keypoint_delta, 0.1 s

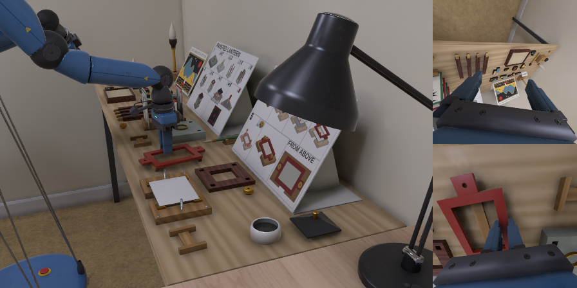R -171 515 1255, 0 100 0, -47 0 88, 17. L -521 304 1630, 20 73 65, -41 -54 73, 94. Base. Camera 541, -1 37 93, 100 3 0

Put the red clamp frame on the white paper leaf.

R500483500492501515508501486 L500500500
